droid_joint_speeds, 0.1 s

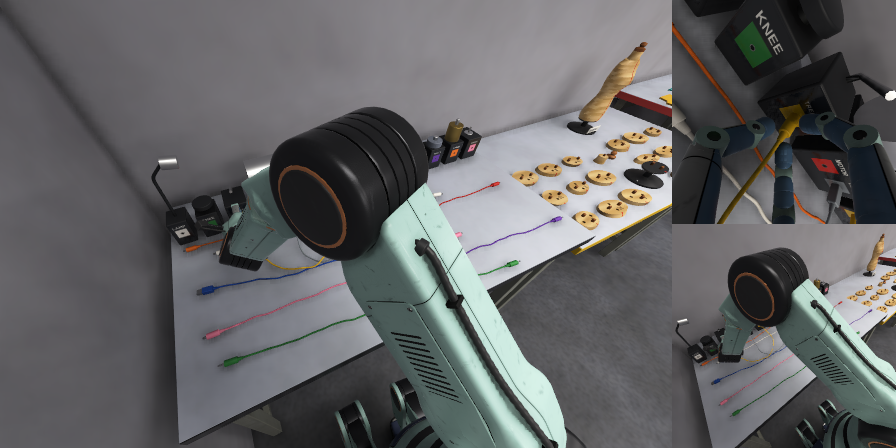R joints -29 30 106 51 -33 24, 604 248 50, 84 4 -55, 32 -85 42, 24, tips 0 -17 147, 21 13 147, -15 8 147. Torso joints 165. Base. Camera 53 181 593, 62 -24 -75, -37 -93 0

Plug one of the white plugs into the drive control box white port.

[-0.01, -0.07, 0.02, 0.08, 0.02, -0.08, 0.83, 0.000, 0.000, 0.000, 0.000, 0.000, 0.000, 0.000, 0.000, 0.000, 0.000, 0.000, 0.000, 0.00]
